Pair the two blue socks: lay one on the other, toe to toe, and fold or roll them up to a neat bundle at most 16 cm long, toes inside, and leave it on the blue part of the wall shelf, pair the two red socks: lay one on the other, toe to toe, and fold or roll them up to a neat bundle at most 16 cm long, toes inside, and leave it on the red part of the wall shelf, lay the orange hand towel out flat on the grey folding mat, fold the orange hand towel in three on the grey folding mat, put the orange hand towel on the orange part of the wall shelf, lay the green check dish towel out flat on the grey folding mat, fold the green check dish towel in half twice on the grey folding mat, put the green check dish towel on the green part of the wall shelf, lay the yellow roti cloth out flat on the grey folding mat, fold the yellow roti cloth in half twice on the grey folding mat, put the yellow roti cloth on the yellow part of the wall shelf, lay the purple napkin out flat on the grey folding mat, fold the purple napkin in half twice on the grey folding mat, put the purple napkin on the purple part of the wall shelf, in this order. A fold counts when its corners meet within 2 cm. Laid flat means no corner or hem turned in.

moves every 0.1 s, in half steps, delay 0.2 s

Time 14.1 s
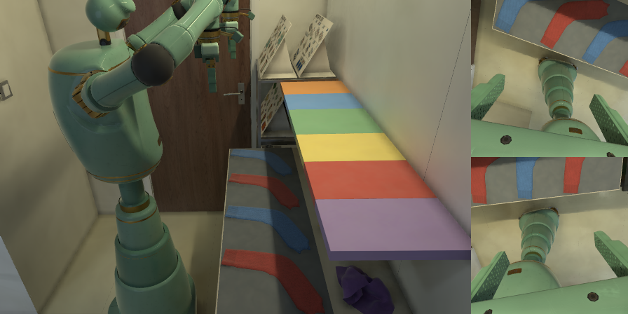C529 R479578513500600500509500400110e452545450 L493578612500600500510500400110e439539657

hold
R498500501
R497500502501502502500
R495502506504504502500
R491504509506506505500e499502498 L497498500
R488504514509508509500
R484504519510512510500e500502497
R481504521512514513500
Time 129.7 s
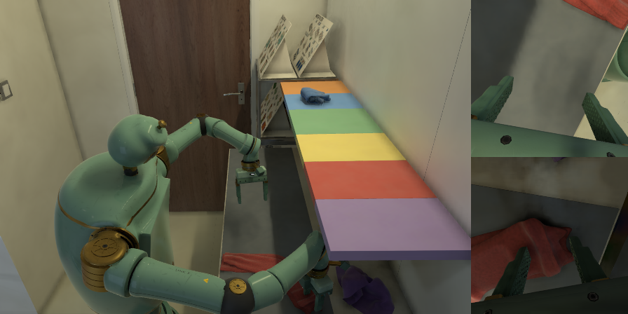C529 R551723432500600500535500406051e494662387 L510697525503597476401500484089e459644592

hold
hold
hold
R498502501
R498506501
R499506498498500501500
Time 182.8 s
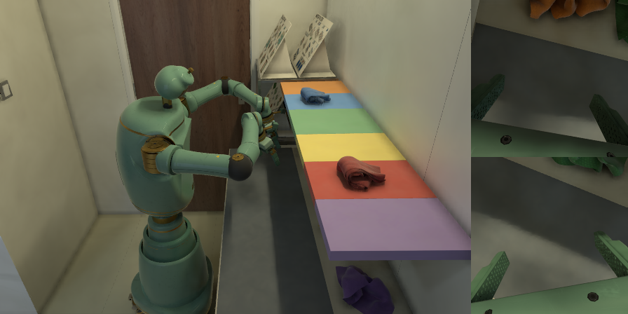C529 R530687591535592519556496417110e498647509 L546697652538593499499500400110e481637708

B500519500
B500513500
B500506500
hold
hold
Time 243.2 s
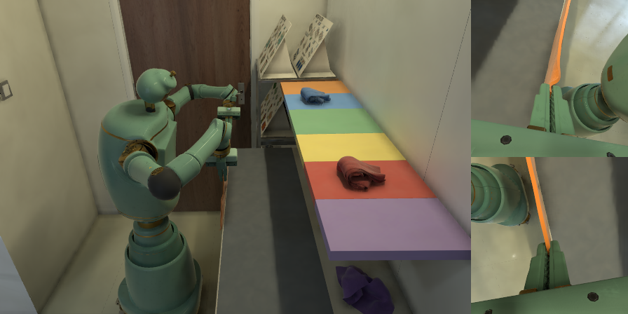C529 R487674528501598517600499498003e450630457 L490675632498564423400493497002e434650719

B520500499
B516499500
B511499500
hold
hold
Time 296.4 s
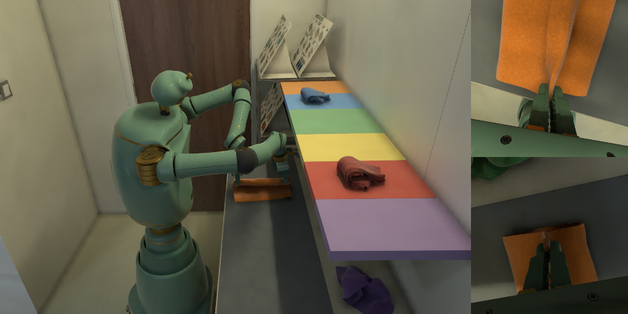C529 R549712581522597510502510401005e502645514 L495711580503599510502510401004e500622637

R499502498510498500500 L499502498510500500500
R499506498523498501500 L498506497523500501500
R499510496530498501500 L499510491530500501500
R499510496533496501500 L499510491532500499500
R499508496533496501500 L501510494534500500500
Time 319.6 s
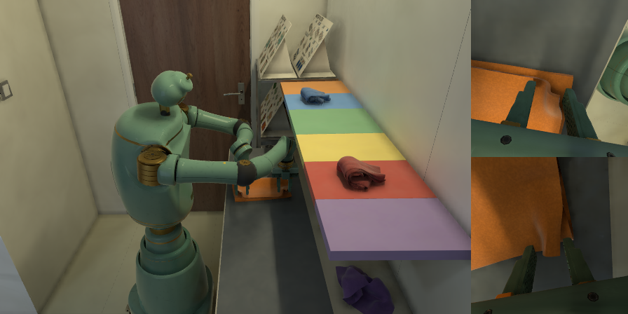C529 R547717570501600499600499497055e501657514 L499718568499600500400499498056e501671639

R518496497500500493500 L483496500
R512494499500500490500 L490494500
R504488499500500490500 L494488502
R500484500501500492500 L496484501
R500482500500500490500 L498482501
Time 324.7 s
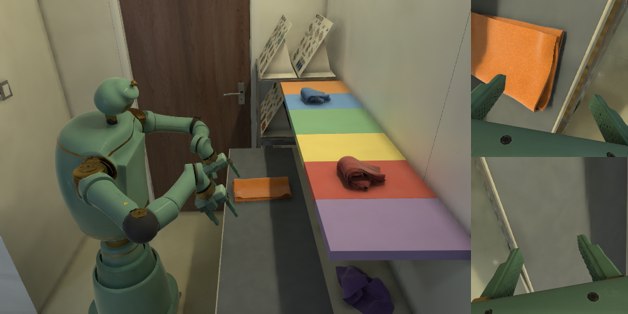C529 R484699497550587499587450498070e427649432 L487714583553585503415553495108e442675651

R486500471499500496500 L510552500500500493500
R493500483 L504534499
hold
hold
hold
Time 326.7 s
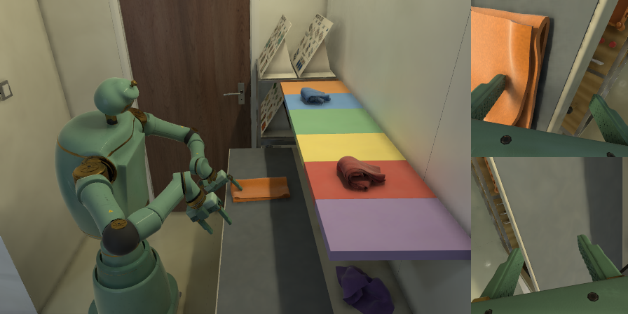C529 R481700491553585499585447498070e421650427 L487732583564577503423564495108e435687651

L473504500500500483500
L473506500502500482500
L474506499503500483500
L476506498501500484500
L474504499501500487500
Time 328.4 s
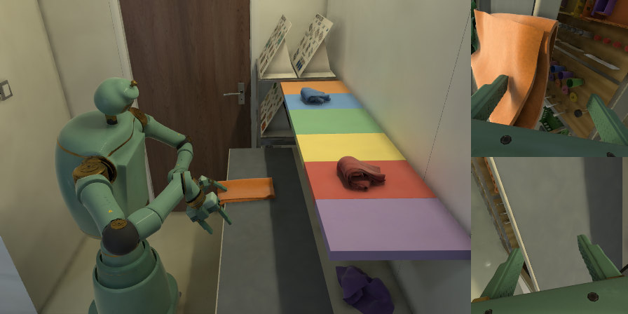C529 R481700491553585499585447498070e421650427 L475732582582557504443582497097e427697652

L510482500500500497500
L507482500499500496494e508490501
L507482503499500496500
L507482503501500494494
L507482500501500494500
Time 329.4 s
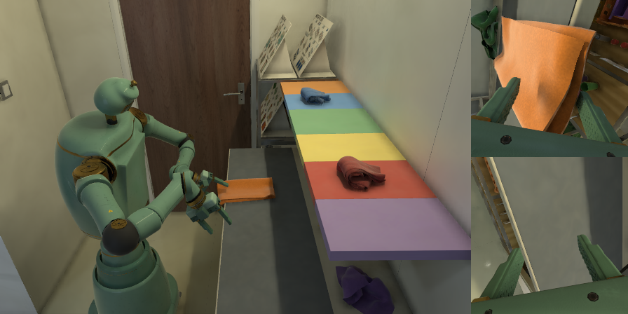C529 R481700491553585499585447498070e421650427 L479724582586550505450586497067e429694652

L500498500
L500498500500500500494
hold
L498500501500500500494
hold
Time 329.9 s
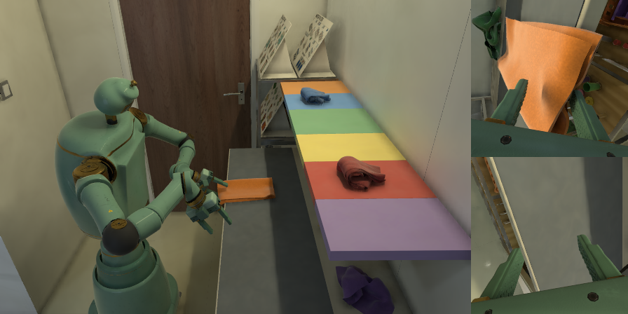C529 R481700491553585499585447498070e421650427 L480723582586550505450586497055e429694652

L497500500500500500494
hold
L500498500499500498494
hold
L500500500500500500494
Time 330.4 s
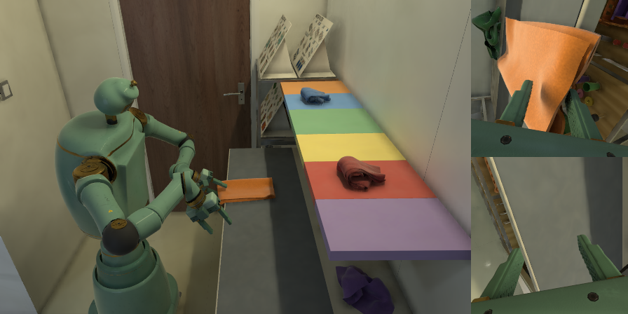C529 R481700491553585499585447498070e421650427 L479723582586550504450586497037e429694652

hold
L500498500500500500494
hold
L500498500500500500494
hold
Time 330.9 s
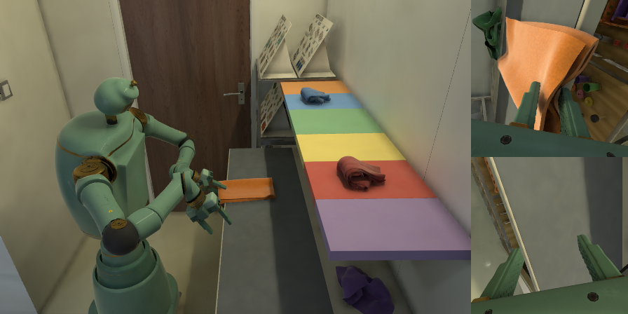C529 R481700491553585499585447498070e421650427 L480723583586550504450586497025e429694652

L497500500500500500494
hold
L500500500500500500494
hold
hold
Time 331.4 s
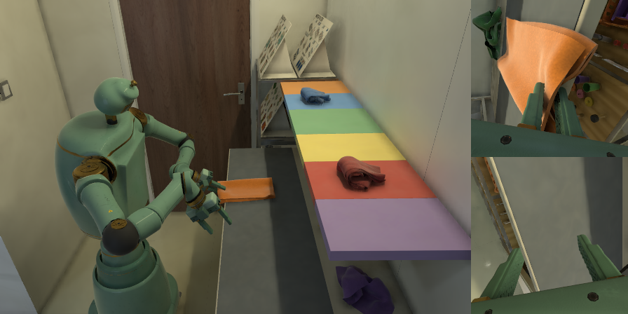C529 R481700491553585499585447498070e421650427 L479723582586550504450586497012e429694652

hold
L498500501500500500496
hold
L500500500500500500504
L500498500
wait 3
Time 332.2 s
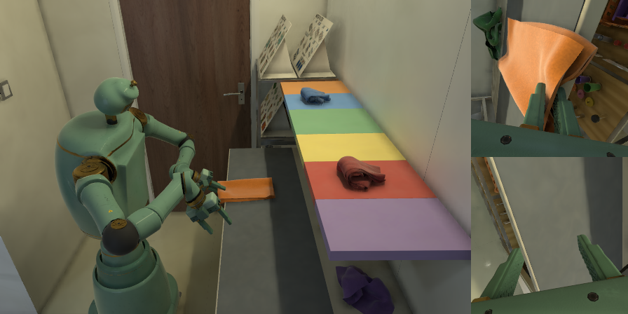C529 R481700491553585499585447498070e421650427 L480723582586550504450587497012e429694652

L496504501500500497518
L494506502501500494537
L494508502500500493500
L493510500501500487516
L493510500500500483500
L493512500500500480511
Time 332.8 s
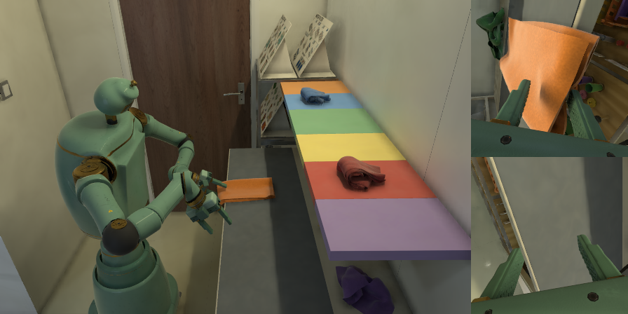C529 R481700491553585499585447498070e421650427 L479724583589546504454589497063e427695652

L496512501502500479500e495508494
L500508500502500479500
L507504500500500483500
L510502500501500484504
L513500501501500484500
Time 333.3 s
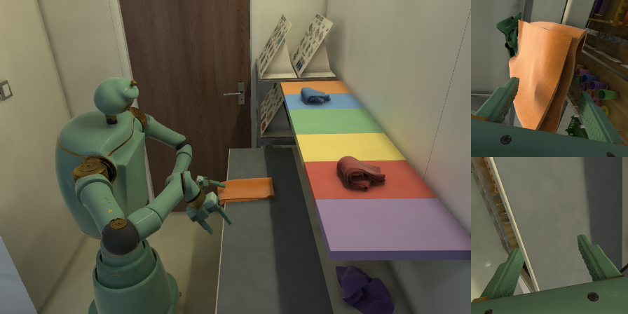C529 R481700491553585499585447498070e421650427 L478727583596528505472596498076e426698650

L514500499501500487500
L510500500
hold
hold
hold
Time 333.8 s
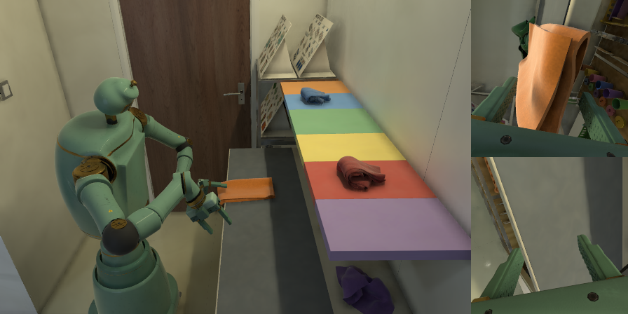C529 R481700491553585499585447498070e421650427 L481728583598518505482598499080e427698649

L499498498500500500496
L499496498
L499496498499500498494
L500496500
L497496500500500500495
L497496500
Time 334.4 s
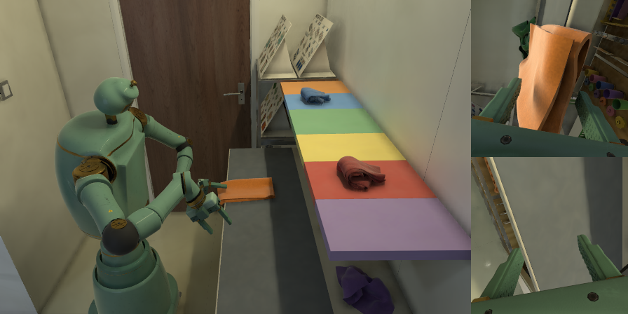C529 R481700491553585499585447498070e421650427 L481727582598517505483598498070e427698649

L498496501500500500494
hold
L500496500500500500494
L499496498
L497494500500500500493
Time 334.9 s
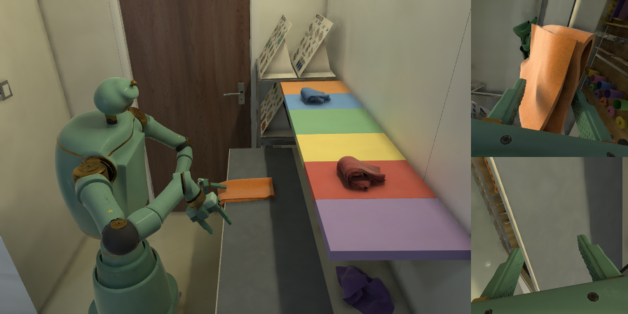C529 R481700491553585499585447498070e421650427 L481726583598518505482598498053e427698649

hold
L498496501500500500493
L496496501
L496496501500500500493
hold
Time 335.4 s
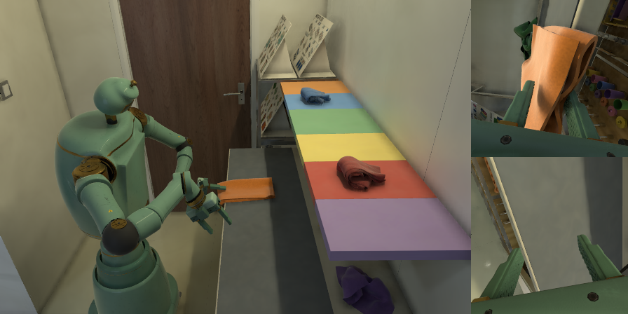C529 R481700491553585499585447498070e421650427 L480725582598518505482598499039e426698650

L498498501500500500494
L497496500
L497496500500500500494
L496496501
L496498501500500500494
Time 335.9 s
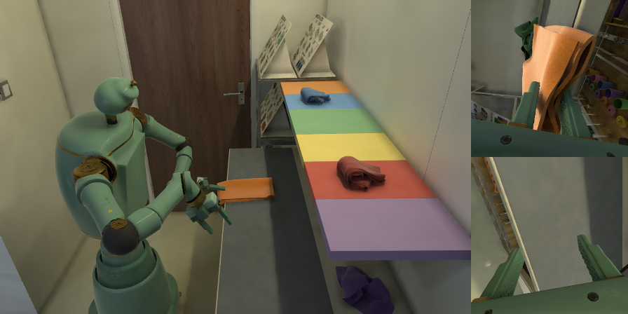C529 R481700491553585499585447498070e421650427 L480724583598518505482598499021e426698650

hold
L497498500500500500494
L496498501
L496498501
L496496501
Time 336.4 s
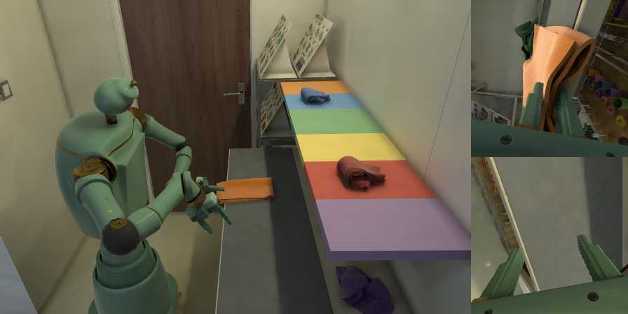C529 R481700491553585499585447498070e421650427 L479724583598518505482598499017e426698650

L498496501499500498494
Le506496498
hold
L499500498
L497500500500500500494
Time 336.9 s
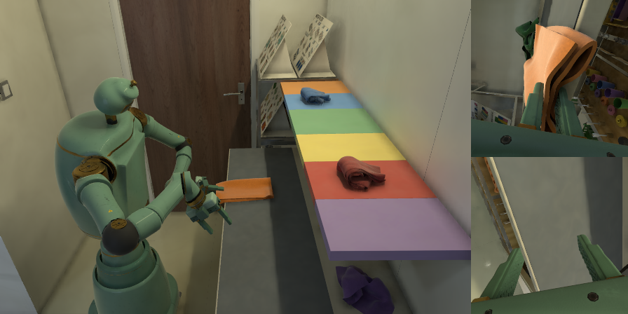C529 R481700491553585499585447498070e421650427 L479724583598517505483598498015e426698650

hold
hold
hold
L498498501500500500495
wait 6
L503476500501500502500
L507452500501500504500
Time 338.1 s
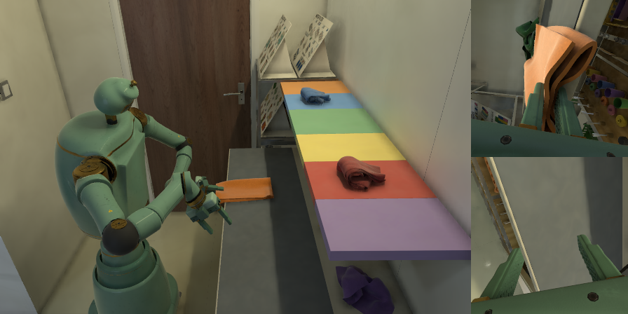C529 R481700491553585499585447498070e421650427 L478724583598518505482598498014e426698650

L507444500499500506500
L510442500501500504500e513482505
L516440501501500504500
L520442500501500504496
L526440501499498506500e522476499
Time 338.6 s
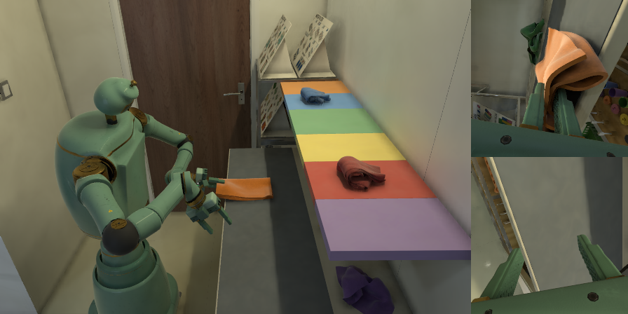C529 R481699491553585499585447498070e421650427 L481711583597522505478597499012e429694652

L531436502499498506500
L538432502499500506500
L540434504499500506496
L536434502499500506500e528464497
L533432501501500504500
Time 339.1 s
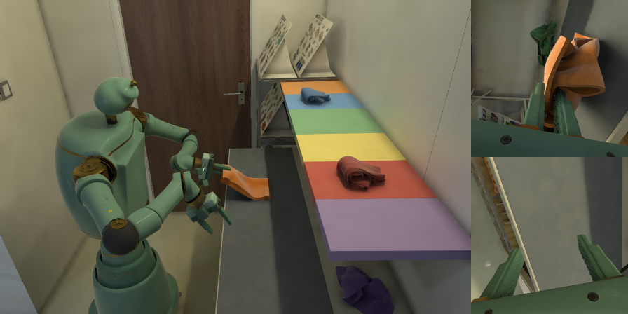C529 R481700491553585499585447498070e421650427 L491691584596529505471596498010e435686652

L531428502
L528428505500498500497
L529424506e524460493
L532420507499498498500
L531418512
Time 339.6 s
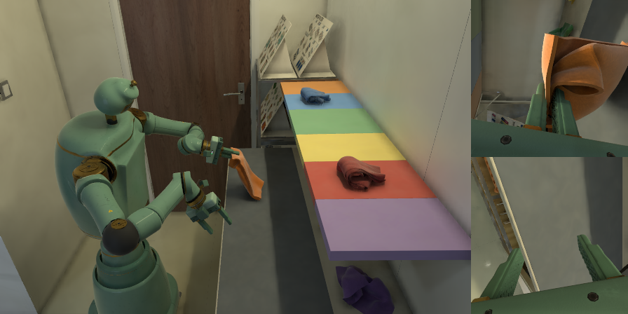C529 R481700491553585499585447498070e421650427 L500672584595531506469595498008e442676650

L526418519500498500497
L520416520
L516414518500498500500e514448499
L511414522499496498500
L506416525500494497500
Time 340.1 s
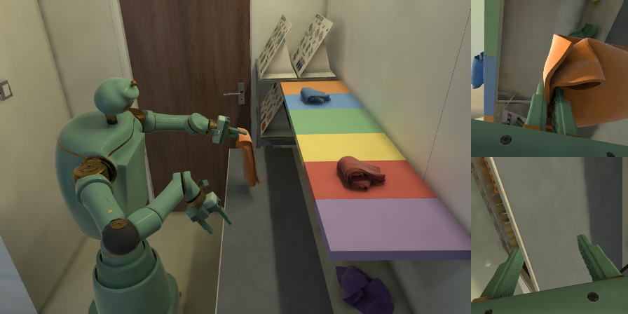C529 R481700491553585499585447498070e421650427 L507649589595531508469595497008e447663649

L506414525500494497500
L509412526499494496500
L509414526499494496500
L507414527500494497500
L507414530502494496500
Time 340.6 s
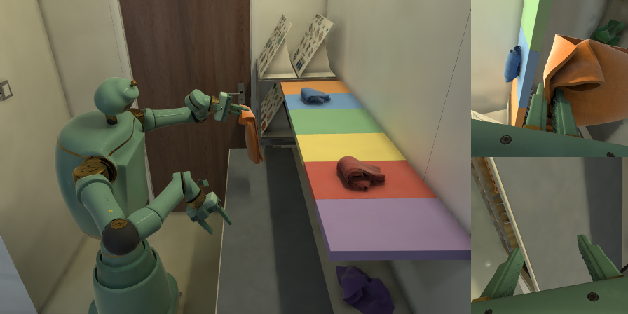C529 R481700491553585499585447498070e421650427 L509625596595529513471596495008e450650648

L505412531501494494500
L501416529499494496500
L495424528500494497500
L494426529499494496500
L495426531499494496500
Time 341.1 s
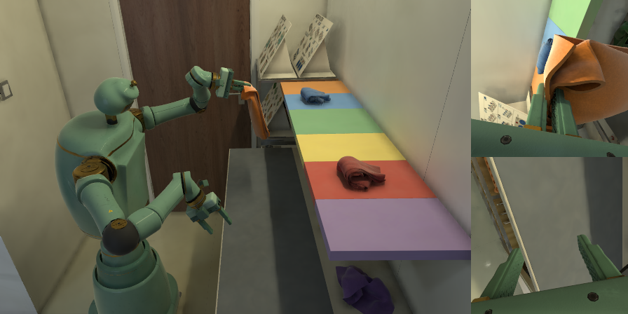C529 R481700491553585499585447498070e421650427 L511602604595527518474596495008e450637646

L498426531500494497500
L497426530500496497500
L497432530501496494500
L497436534501494494500
L497440537
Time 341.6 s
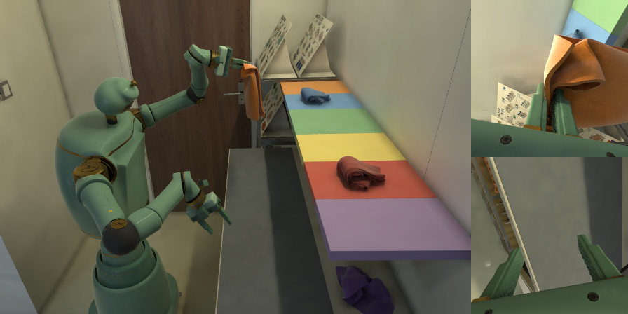C529 R481700491553585499585447498070e421650427 L510584612594525522476597494008e448625645

L497444537500496497500
L498446538499496496500
L500450537499496496500
L500452534502496496500
L499458530502496496500
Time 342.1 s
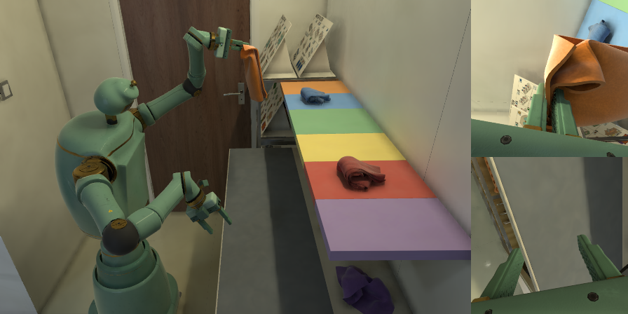C529 R481700491553585499585447498070e421650427 L510569622594523526478597493008e445617644

L497474517
hold
hold
hold
hold
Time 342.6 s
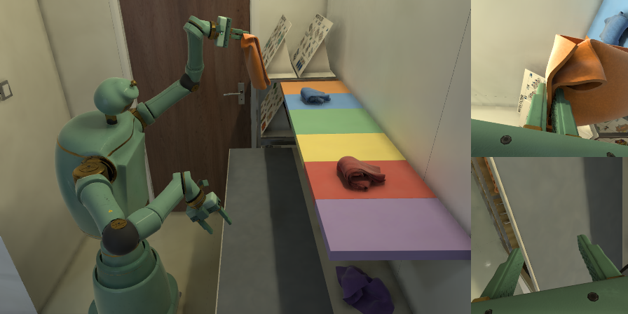C529 R481700491553585499585447498070e421650427 L510562627593521528480598494008e443613643

hold
hold
hold
hold
L498498501
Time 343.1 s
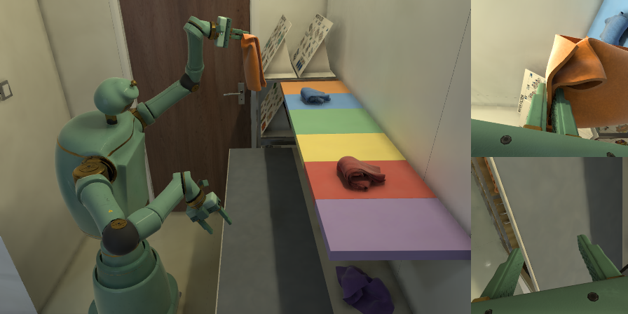C529 R481700491553585499585447498070e421650427 L510562627594521529480598494008e443613643

hold
hold
hold
hold
hold
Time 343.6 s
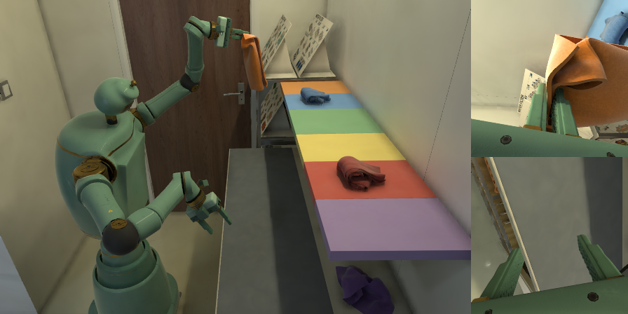C529 R481700491553585499585447498070e421650427 L510562627594521529480598494008e443613643

hold
hold
hold
hold
hold
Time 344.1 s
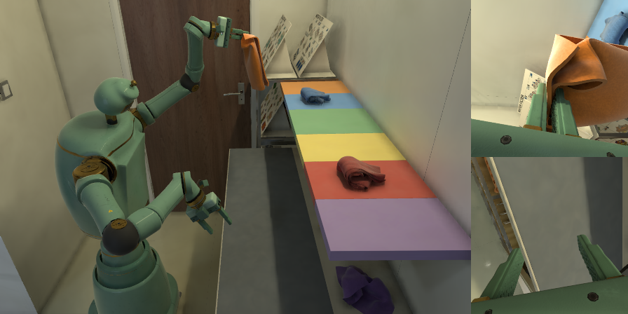C529 R481700491553585499585447498070e421650427 L510562627594521529480598494008e443613643

hold
hold
hold
hold
hold
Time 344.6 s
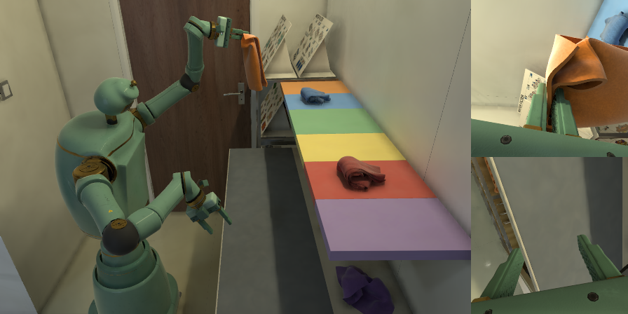C529 R481700491553585499585447498070e421650427 L510562627594521529480598494008e443613643

hold
hold
hold
hold
hold
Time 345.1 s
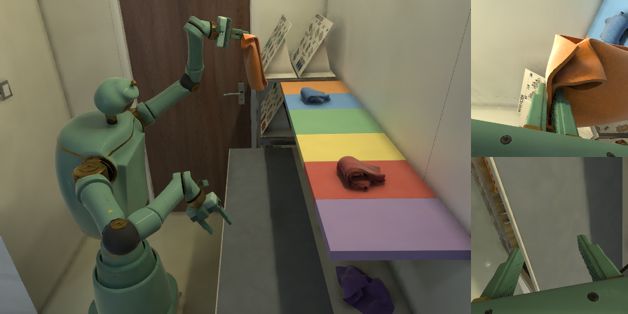C529 R481700491553585499585447498070e421650427 L510562627594521529480598494008e443613643

L498494521
L497488544499498498500
R498498501 L495486558
L493484562500498497500
L491484563
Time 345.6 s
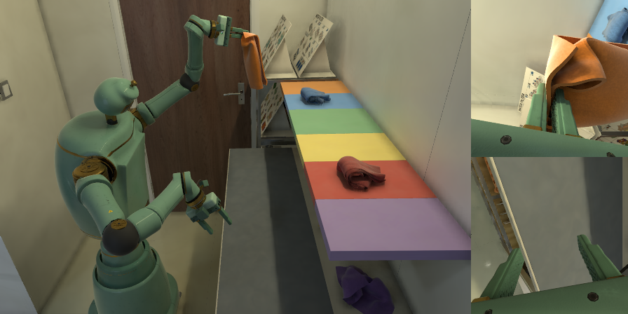C529 R481700491553585499585447498070e421650427 L510560633593521529480598493008e442613647

L489484564500498497500
L490482569
L494482571500498497500
L496482570
L497484564500498497500
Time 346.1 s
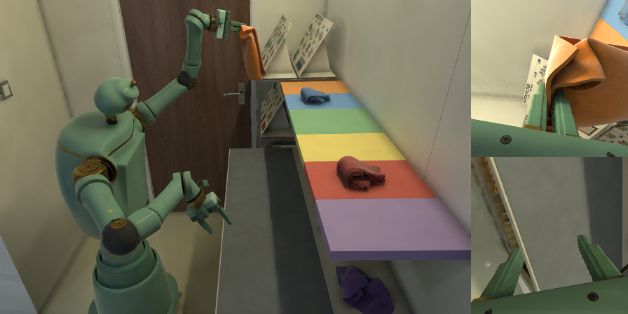C529 R481699491553585499585447498070e421650426 L508556652593520530481598493008e437613653

L498486556
L497488547502498496500
L494492526
L496498508
L499498498499500498500
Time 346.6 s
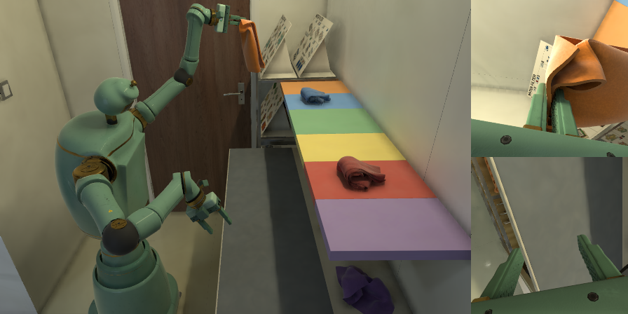C529 R481699491553585499585447498070e421650426 L508553667593518532483598494008e434612657

hold
hold
hold
hold
hold
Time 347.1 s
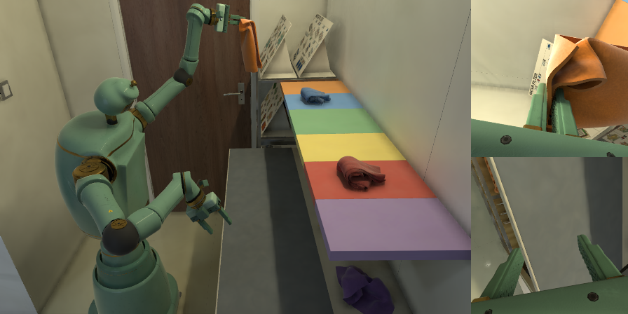C529 R481699491553585499585447498070e421650427 L508553667593518532483598494008e434612657

hold
hold
B503503497
B506506493
B509509491
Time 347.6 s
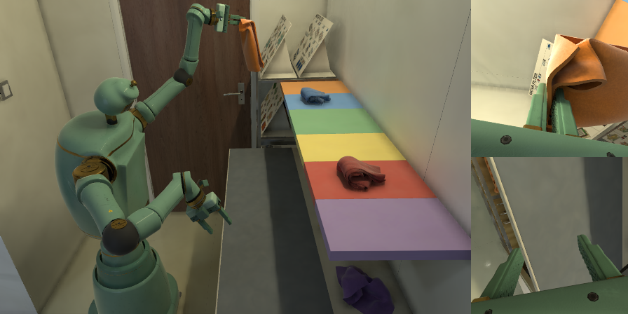C529 R481699491553585499585447498070e421650427 L508552667593518532483598494008e435612657

B512512488
B515514485
B518517482
B520519480
B522521479
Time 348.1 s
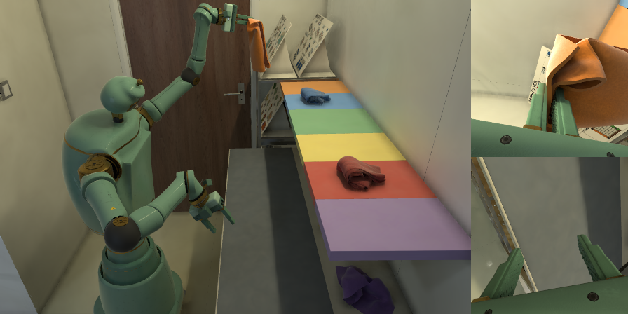C529 R485699492553585496584447493070e422650431 L522552666595518527483598495008e448612660

B524523477
B525523475
B526524474
B527525473
B526525474
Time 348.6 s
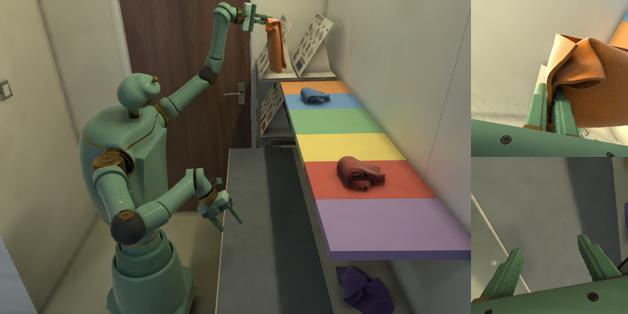C529 R493699492552585491584447486070e424650437 L545552663597518518483598496008e471612663

B525524475
L496498501 B525524475
B524522477
B523521478
B520519480
